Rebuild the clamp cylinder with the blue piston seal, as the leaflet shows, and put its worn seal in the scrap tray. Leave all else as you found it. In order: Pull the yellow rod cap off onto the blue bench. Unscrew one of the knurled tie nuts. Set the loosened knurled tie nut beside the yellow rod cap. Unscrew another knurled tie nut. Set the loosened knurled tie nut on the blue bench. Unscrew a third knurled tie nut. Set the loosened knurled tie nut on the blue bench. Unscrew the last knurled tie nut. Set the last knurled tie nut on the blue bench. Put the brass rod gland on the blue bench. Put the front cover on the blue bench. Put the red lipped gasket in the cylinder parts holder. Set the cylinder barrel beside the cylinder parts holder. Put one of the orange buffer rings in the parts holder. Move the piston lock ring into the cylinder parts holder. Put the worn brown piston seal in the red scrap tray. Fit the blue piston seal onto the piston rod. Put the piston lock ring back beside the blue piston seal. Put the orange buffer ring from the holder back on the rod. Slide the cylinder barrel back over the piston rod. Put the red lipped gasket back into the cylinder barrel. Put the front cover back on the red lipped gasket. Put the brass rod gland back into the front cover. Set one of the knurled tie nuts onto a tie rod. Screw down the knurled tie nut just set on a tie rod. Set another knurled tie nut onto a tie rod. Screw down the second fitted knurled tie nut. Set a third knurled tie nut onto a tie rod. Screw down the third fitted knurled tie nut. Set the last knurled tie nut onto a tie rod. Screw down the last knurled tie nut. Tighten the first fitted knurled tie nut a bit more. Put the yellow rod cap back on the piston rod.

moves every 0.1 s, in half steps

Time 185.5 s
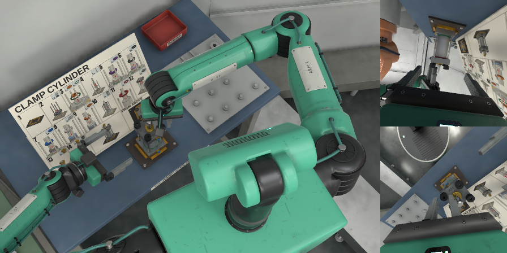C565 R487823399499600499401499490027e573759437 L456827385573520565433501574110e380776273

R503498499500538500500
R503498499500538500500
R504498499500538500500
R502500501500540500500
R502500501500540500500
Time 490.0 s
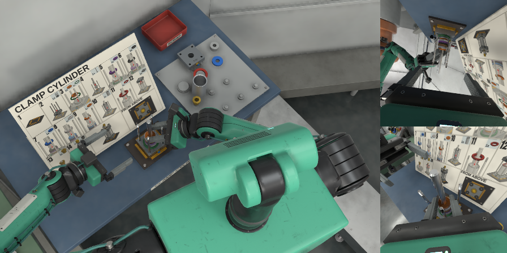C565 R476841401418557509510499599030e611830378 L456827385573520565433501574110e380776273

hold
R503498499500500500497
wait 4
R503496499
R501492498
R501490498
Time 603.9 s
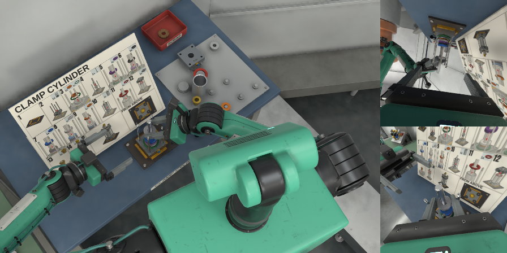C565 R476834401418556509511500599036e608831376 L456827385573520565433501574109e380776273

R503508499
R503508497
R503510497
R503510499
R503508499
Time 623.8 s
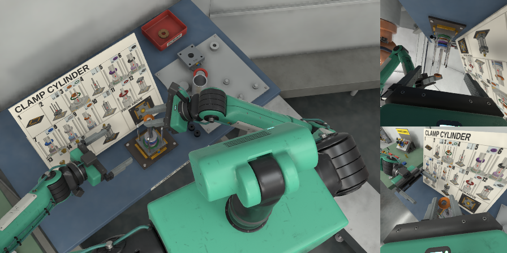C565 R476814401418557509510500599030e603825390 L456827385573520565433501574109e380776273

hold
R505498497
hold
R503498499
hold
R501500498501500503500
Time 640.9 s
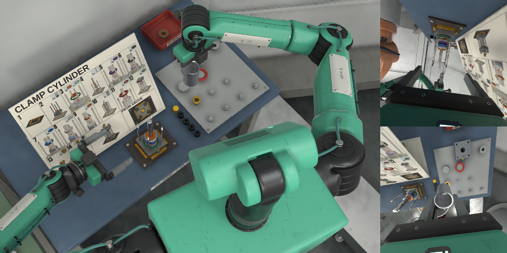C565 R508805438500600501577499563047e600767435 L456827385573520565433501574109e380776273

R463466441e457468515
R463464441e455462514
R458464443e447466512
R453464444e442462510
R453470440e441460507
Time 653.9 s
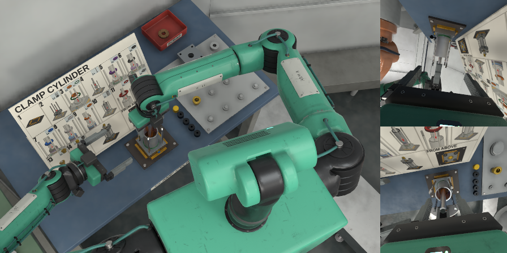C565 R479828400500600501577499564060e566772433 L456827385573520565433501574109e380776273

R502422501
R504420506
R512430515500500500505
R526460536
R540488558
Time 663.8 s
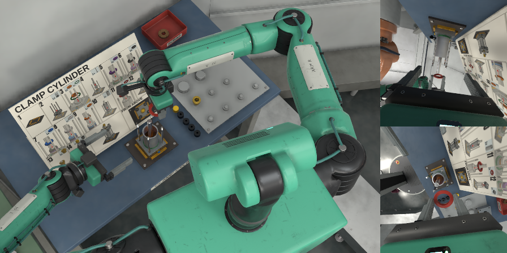C565 R483811406499600500451500587050e572757438 L456827385573520565433501574109e380776273

R469498449499464502500
R477516463499474502500
R486528478500484500500
R494530492
R501524498
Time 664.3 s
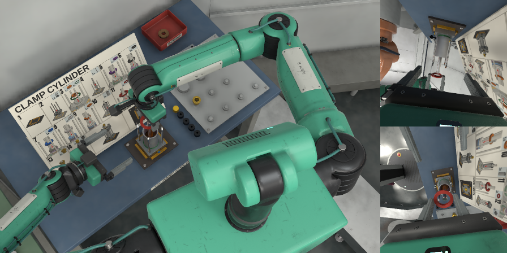C565 R478817399499600500437500577050e564759436 L456827385573520565433501574109e380776273

R504516501
R504512501
R503512499
R501516498
R503522499
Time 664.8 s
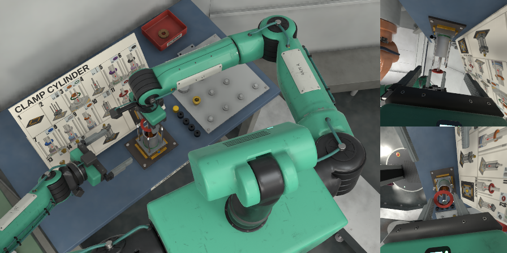C565 R478821400499600500437500577050e564762435 L456827385573520565433501574109e380776273

R503526499
R504528499
R502526501
R502522501
R503518499
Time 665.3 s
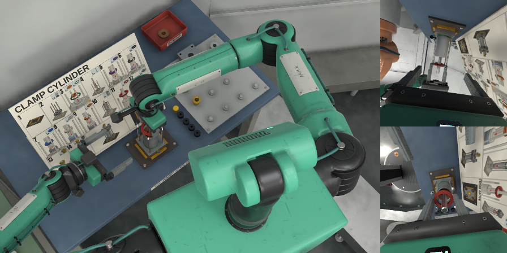C565 R478828400499600500437500578050e564765434 L456827385573520565433501574109e380776273

R503514499
R503510499
hold
hold
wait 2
R504498499
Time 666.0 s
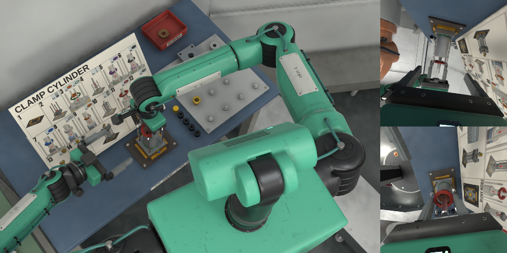C565 R478830400499600500437500578050e564767434 L456827385573520565433501574109e380776273

hold
R504498499
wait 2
R503500499
R502502501
R504504501
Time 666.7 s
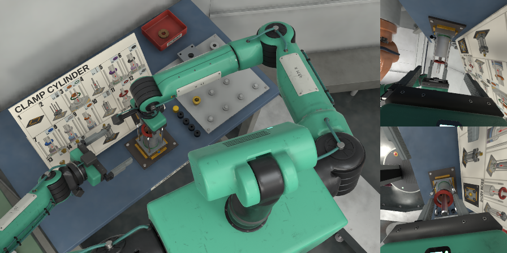C565 R478831400499600500437500578050e564767434 L456827385573520565433501574109e380776273

R504504501
R506504502
R504504501
R504506501
R503506499
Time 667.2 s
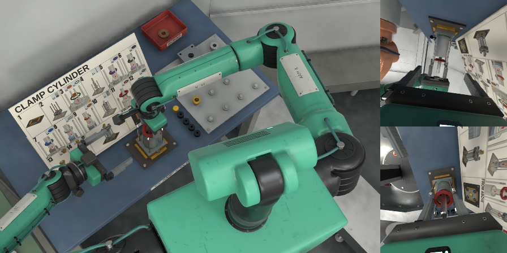C565 R479833401499600500437500578050e565767434 L456827385573520565433501574109e380776273

R503506499
R502504501
hold
R503500499
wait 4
R503500499
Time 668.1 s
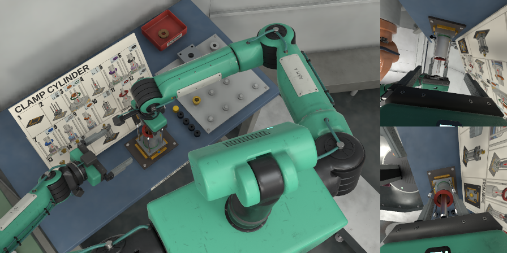C565 R478834401499600500437500578050e565768434 L456827385573520565433501574109e380776273

hold
hold
R503500499
hold
R504502501
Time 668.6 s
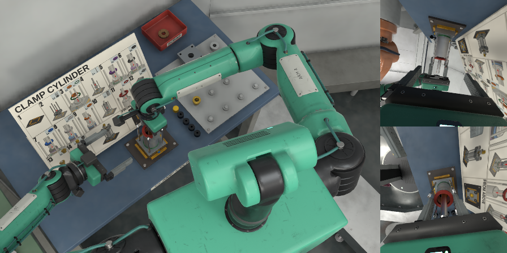C565 R478834400499600500437500578050e565768434 L456827385573520565433501574109e380776273

hold
R503502499
R503500499
R503500499
hold
R503500499
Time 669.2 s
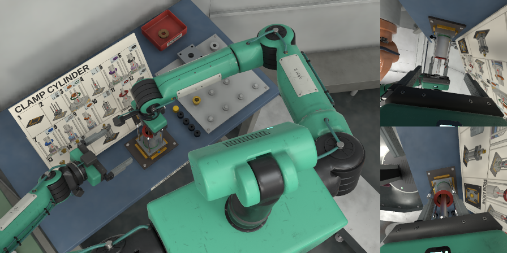C565 R478835401499600500437500578050e565769434 L456827385573520565433501574109e380776273

R504500499
R504500499
R504502499
hold
R503500499
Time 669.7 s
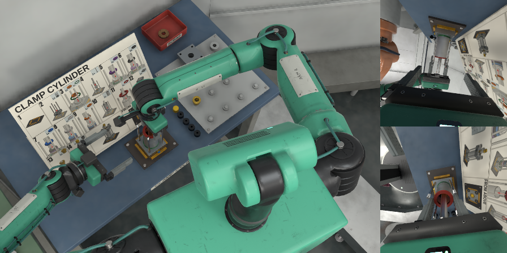C565 R479835401499600500437500578050e565769434 L456827385573520565433501574109e380776273

R503500499
R503502499
hold
R503498499
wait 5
R503498499500500500511
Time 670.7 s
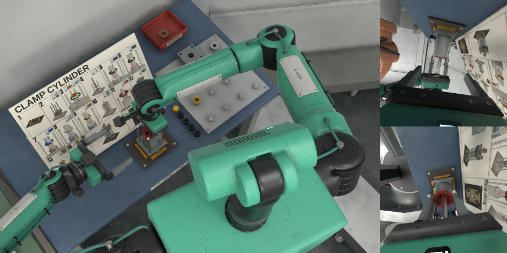C565 R479836401499600500437500578050e565769433 L456827385573520565433501574109e380776273

hold
hold
hold
R503488499
R503474499
R503458499
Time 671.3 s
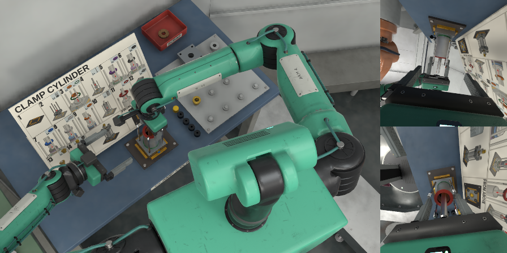C565 R479833401499600500437500578061e565768434 L456827385573520565433501574109e380776273

R503446499
R503432499500498500500
R504422501
R512428508500494500500
R519440519500490500525
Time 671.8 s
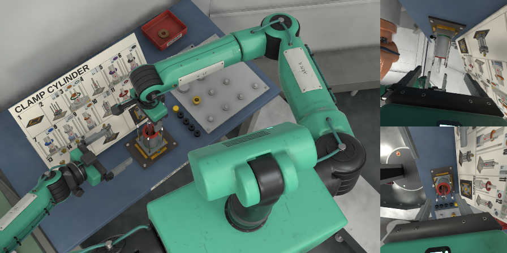C565 R479816401499600500435500576061e566759436 L456827385573520565433501574109e380776273

R533466539500480500500
R543490555500470500500
R551504562500464500500
R555508563500464500500
R553506562500464500500
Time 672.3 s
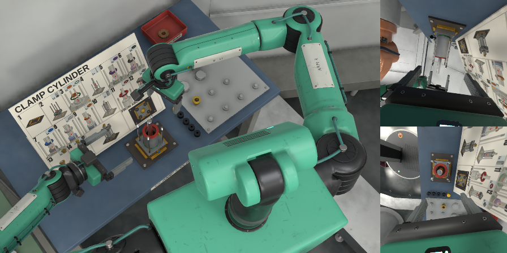C565 R490813415499600500418499557086e580755438 L456827385573521565433501574109e380776273

R549504561500464500500
R550504559500466500500
R550506559500466500500
R548504563500464500500
R546502564500464500500
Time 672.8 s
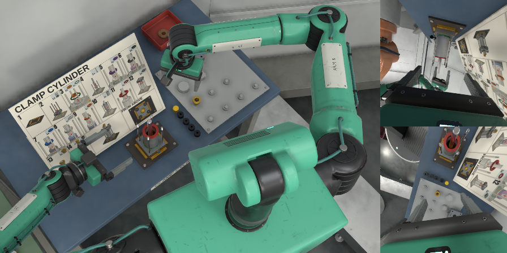C565 R502815432499600499404500527086e595754438 L456827385573521565433501574109e380776273

R541506567500462500500
R534514567502462501500
R527522564502462501500
R520530566500464500500
R511534567500464500500
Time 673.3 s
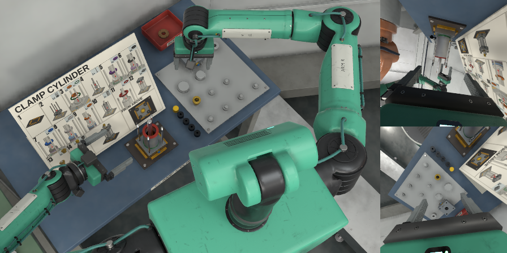C565 R510819449499600499400499493086e602754437 L456827385573521565433501574109e380776273

R506536570503464499500
R502538568502464501500
R501538566502464501500
R502536564502464501500
R500534563502462501500
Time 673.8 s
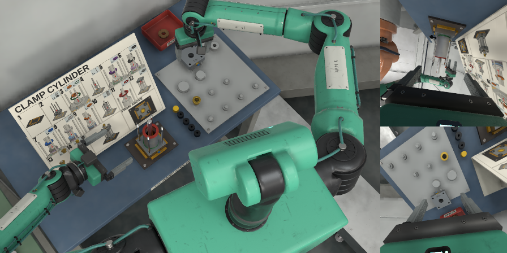C565 R510830468500600499408499461086e597758437 L456827385573521565433501574109e380776273

R498536561500462500500
R498538556502466501500
R500544544502474501500
R502550532502482501500
R503554516
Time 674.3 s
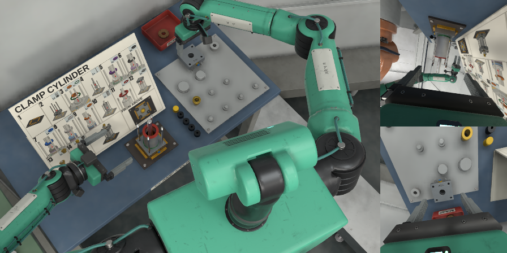C565 R510841481500600499422499437086e589763437 L456827385573521565433501574109e380776273

R503554505
R502542501
R500528500
R500512500
hold
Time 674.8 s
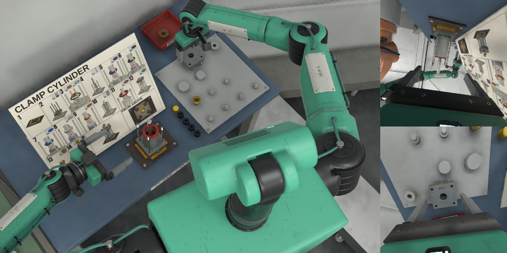C565 R510852482500600499423499437086e586768436 L456827385573521565433501574109e380776273

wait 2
R503500499
R503502499
R503504499
R503506499
R503510499
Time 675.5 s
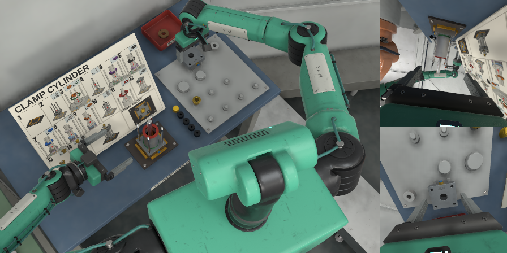C565 R510853483500600499422499437086e586768436 L456827385573521565433501574109e380776273

R503512499
R503510499
R503510497
R501510496
R501510496
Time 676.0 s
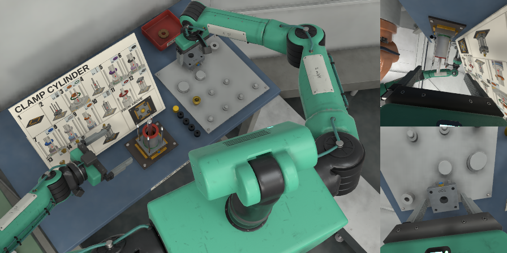C565 R510856482500600499422499437086e585770435 L456827385573521565433501574109e380776273

R501508498
R500508500
R498506499
R501504498
hold
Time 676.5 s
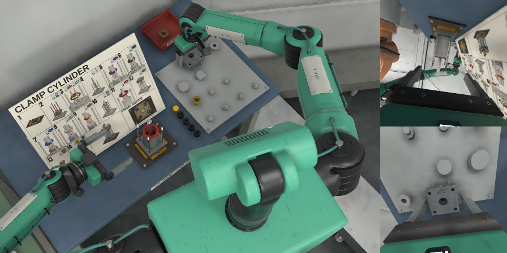C565 R510858482500600499422499437086e584771435 L456827385573521565433501574109e380776273

hold
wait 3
R501498498
R499498496
hold
hold
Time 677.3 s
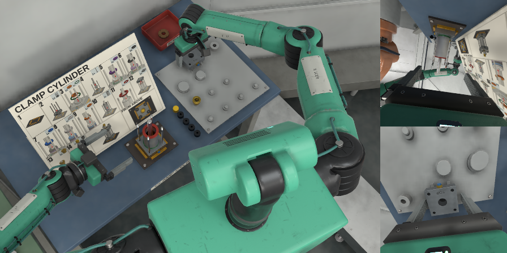C565 R510858482500600499422499437086e584771435 L456827385573521565433501574109e380776273

hold
R504498499
hold
hold
R503498497
R505498497501500498500
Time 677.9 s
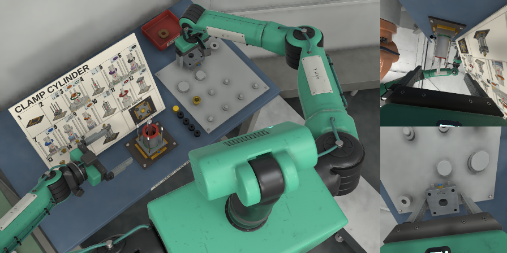C565 R510858482500600499422500437086e585771435 L456827385573521565433501574109e380776273

hold
hold
R503498499500500500460
R503498499500500500460
R503498499500500500460
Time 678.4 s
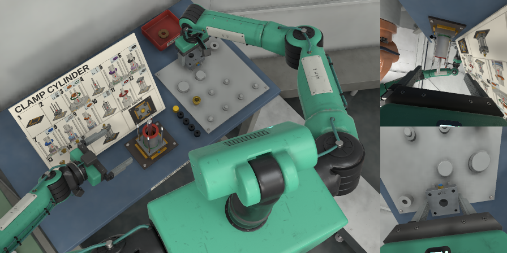C565 R510858482501600499422500437070e584771435 L456827385573521565433501574109e380776273

R503498499500500500490
R501498498500500500490
R501498498500500500490
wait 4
R503486499
R501472498
R501454498
R501438496
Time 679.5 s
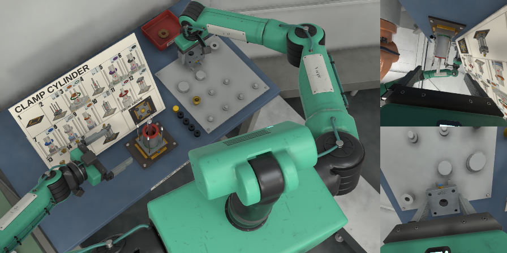C565 R510854482501600499423500437070e586769436 L456827385573521565433501574109e380776273

R504424493
R504418487
R503422472
R501428458e523462506
R502440446
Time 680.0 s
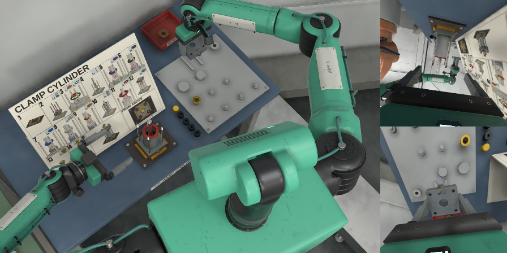C565 R511835477501600500422501437070e593759437 L456827385573521565433501574109e380776273

R497450440
R497456434
R498456430
R499456428
R499454428
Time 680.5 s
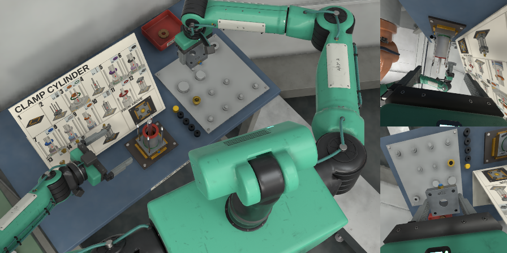C565 R510823460501600500422501437070e600753437 L456827385573521565433501574109e380776273

R496456425
R494460424
R488464422
R483468420
R473472423
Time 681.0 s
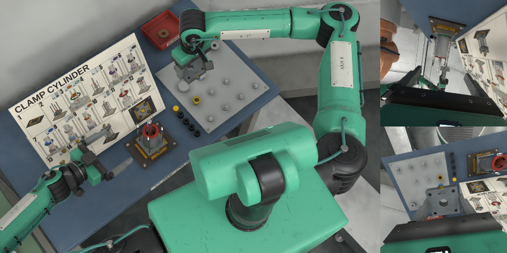C565 R507813440501600500422501437070e600750438 L456827385573521565433501574109e380776273

R465478429
R457486433
R453492433e443498506
R452492435e442498503
R452492435e436500502
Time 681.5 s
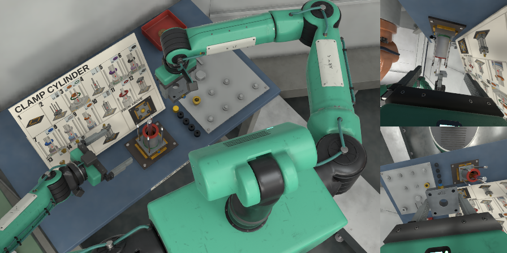C565 R496810422501600500422501437070e587750439 L456827385573521565433501574109e380776273

R450492435499500502500
R450496435
R450492436
R451498439
R459506448
